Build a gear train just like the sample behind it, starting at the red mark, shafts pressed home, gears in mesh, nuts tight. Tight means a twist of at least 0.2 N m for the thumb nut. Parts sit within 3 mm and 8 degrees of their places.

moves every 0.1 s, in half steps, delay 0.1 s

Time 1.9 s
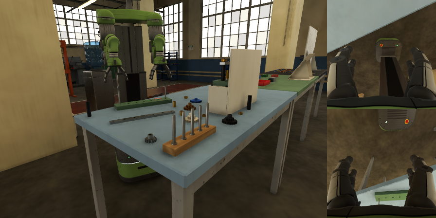C516 R418534567500600500594500535126t518426647i518574647m482574647r482426647e391498634 L496534589500600500406500465126t518574647i518426647m482426647r482574647e486499661

R499500502 L499500502
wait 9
R502492501 L502492501
R502480501e500480500 L502480501e500480500
R499464502e500466500 L499464502e500466500
R499450502e501460498 L499452502e501460498
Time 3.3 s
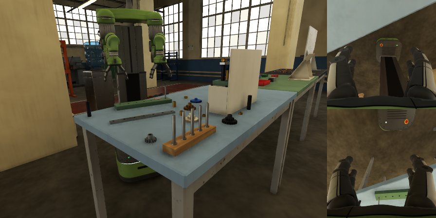C516 R418529567500600500594500535126t518426647i518574647m482574647r482426647e391494634 L496530589500600500406500465126t518574647i518426647m482426647r482574647e486494661

R499452502e501460498 L499452502e500460500
R500456500e500458500 L499454502e500458500
R499462502e499456502 L499460502e499456502
R500474503e498468503 L499476502e500470503
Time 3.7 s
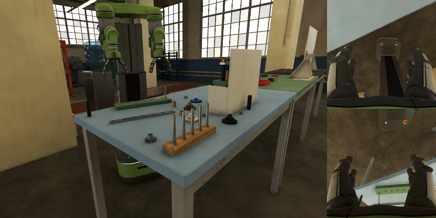C516 R418520567500600500594500535126t518426647i518574647m482574647r482426647e391485634 L496520589500600500406500465126t518574647i518426647m482426647r482574647e486485661

hold
hold
L502498501
hold
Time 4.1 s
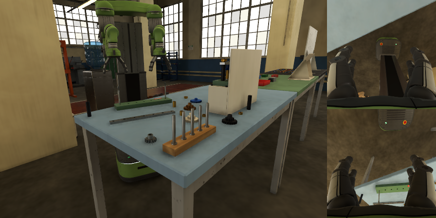C516 R418519567500600500594500535126t518426647i518574647m482574647r482426647e391483634 L496519589500600500406500465126t518574647i518426647m482426647r482574647e486483661

hold
B501499501
B506494506
B514487513
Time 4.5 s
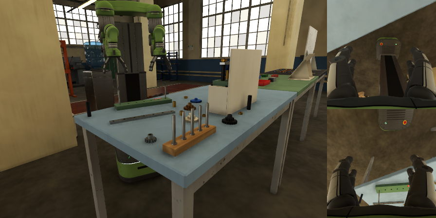C516 R419518566500600500593500536126t518426647i518574647m482574647r482426647e391483633 L496519589500600500407500464126t518574647i518426647m482426647r482574647e486483660

B522479521
B528473527
B534467533
B540462538
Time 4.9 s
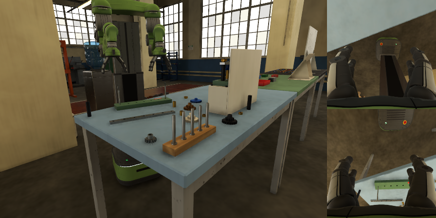C516 R420518551500600500590500543126t518426647i518574647m482574647r482426647e387483615 L495519580500600500410500457126t518574647i518426647m482426647r482574647e480483649

B545459542
B548457545
B550455547
B550454548
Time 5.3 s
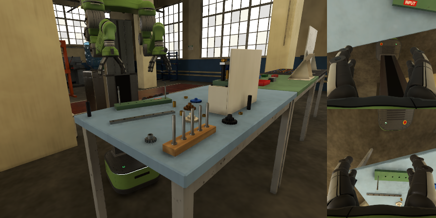C516 R425519524500600500584500555126t518426647i518574647m482574647r482426647e384483584 L496519562500600500416500445126t518574647i518426647m482426647r482574647e472483630

R501500498 B550455547
B547457545
B544459542
B539463538
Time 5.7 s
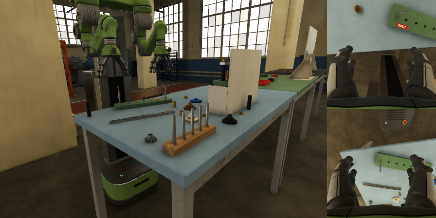C516 R434519497500600501576500565126t518426647i518574647m482574647r482426647e386483552 L500519545500600501424500435126t518574647i518426647m482426647r482574647e466483610

B534468533
B528474527
B521481520
B514487513
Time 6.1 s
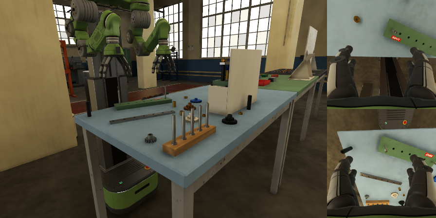C516 R443519481500600501570500572126t518426647i518574647m482574647r482426647e389483532 L504519535500600501430501428126t518574647i518426647m482426647r482574647e464483597

hold
hold
hold
hold
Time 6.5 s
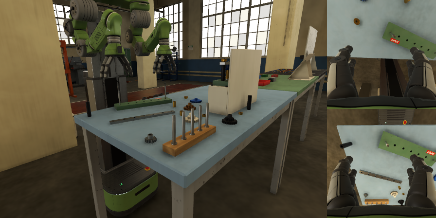C516 R443519481500600500569500572126t518426647i518574647m482574647r482426647e390483530 L504519535500600500431500428126t518574647i518426647m482426647r482574647e464483595

hold
hold
hold
hold
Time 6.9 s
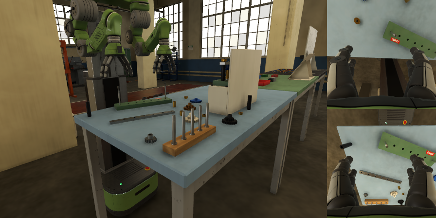C516 R443519481500600500569500572126t518426647i518574647m482574647r482426647e390483530 L504519535500600500431500428126t518574647i518426647m482426647r482574647e464483595

hold
hold
R506498499t500502500i500499500m500499500r500501500 L501500506500494500500
R514500491t500507502i500489503m500489503r500511503 L508502506500488500500
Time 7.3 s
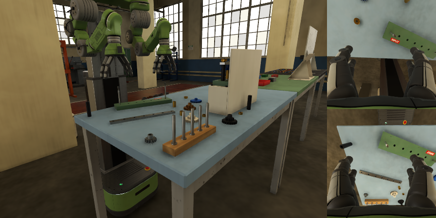C516 R443519481500600500569500572126t518426647i518574647m482574647r482426647e390483529 L504519535500600500432500427126t518574647i518426647m482426647r482574647e464483595

R522502484t500502500i500498500m500498500r500502500 L512504507500482500500
R528502478t500504499i500496499m500496499r500504499 L516506509500476500500
R535500473t500502499 L519506511500470500500
R536500472t500505499i500496499m500496499r500504499 L521506513500468500500
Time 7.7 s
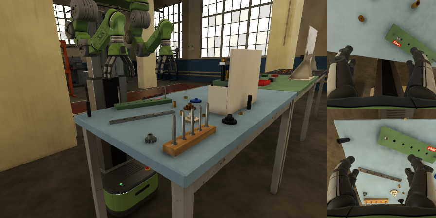C516 R451519475500600501569500572119t518432647i518567647m482567647r482433647e396483524 L508520537500600500448500414126t518574647i518426647m482426647r482574647e465485595

R538500471i500496500m500496500r500504500 L521506513500466500500
R537500473t500506500i500495500m500495500r500505500 L522506514500466500500
R537500473t500503500i500495500m500495500r500505500 L522506514500466500500
R535500473t500505500i500493500m500493500r500507500 L521506513501466498500
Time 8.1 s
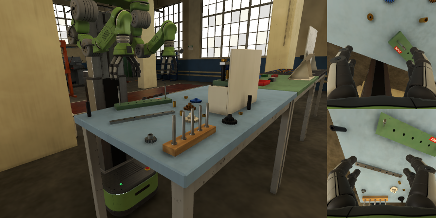C516 R458520470499600501569500572108t518438646i518562647m482562647r482438647e404483517 L512522539499600500469500405126t518574647i518426647m482426647r482574647e466487594

R536500472t500508500i500495500m500495500r500505500 L521506513501468498500
R537502473t500509500i500495500m500495500r500505500 L519506514500468500500
R538502471t500508500i500495500m500495500r500505500 L519506514500466500500
R536500472t500507500i500495500m500495500r500505500 L519508514501466498500
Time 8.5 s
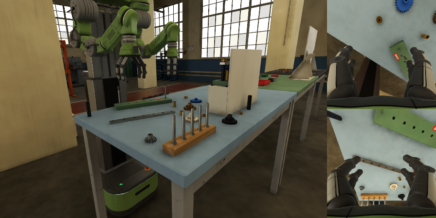C516 R466520464499600501569500572093t518447646i518556647m482556647r482444647e412484511 L517523542499600500493500400126t518574647i518426647m482426647r482574647e467488593

R536500472t500505500i500495500m500495500r500505500 L521506513501466498500
R537502473t500506500i500493500m500493500r500507500e532494474 L521504513498466499500
R537502473t500505500i500495500m500495500r500505500 L519506514500468500500
R537498473t500506500i500493500m500493500r500507500e532486474 L521506513500468500500
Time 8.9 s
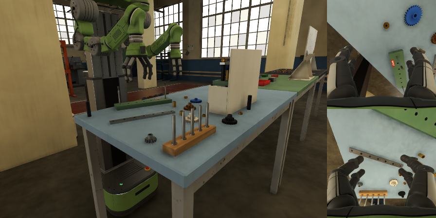C516 R476521456499600501569500572078t518454646i518549647m482549647r482451647e419482505 L523525545499600500522500402126t518574647i518426647m482426647r482574647e468490592

R537498473t500505500 L521506513500466500500e507500498
R537500473t500506500i500493500m500493500r500507500 L519504514501466498500
R536500472t500505500 L519504514501468498500e507498498
R533500475i500495500m500495500r500505500 L518506513500470500500
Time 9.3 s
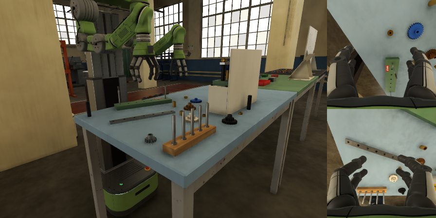C516 R483521451499600501569500572066t518460646i518543647m482543647r482457647e427480498 L527526547500600501543501410126t518574647i518426647m482426647r482574647e469490592

R519500484i500495500m500495500r500505500 L510504507500480500500
Rt500507499i500490499m500490499r500510499
R504498495t500503500i500497500m500497500r500503500 L502500504500494497500
R518498486t500503500i500495500m500495500r500505500 L508502509498482499500
